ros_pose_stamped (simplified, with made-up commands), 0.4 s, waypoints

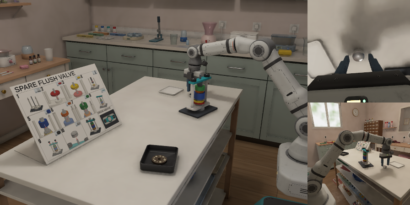R 654 -207 39, 0 0 -100, -92 39 0, 54. Base. Camera 261 1426 597, 34 -87 -35, -93 -36 0
pose: {position: {x: 0.6541, y: -0.2067, z: 0.0387}, orientation: {x: 0.553, y: -0.833, z: 0.001, w: 0.001}}
gripper: {position: 0.0542}
base: {forward: 0.0000, left: 0.0000, turn_left: 0.000}

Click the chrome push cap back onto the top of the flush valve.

pose: {position: {x: 0.6539, y: -0.2080, z: 0.0170}, orientation: {x: 0.549, y: -0.836, z: 0.002, w: -0.003}}
